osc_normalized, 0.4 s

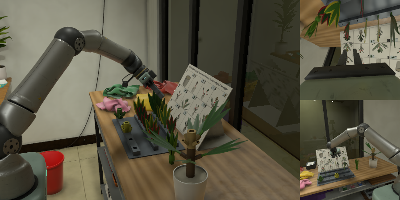R 647 326 208, 57 -39 -72, 31 92 -25, 20. Base. Camera 230 -918 703, 26 89 -37, 96 -29 -2

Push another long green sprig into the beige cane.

[-0.063, 0.617, -0.119, 0.232, -0.081, 0.336, 0.64, 0.000, 0.000, 0.000]
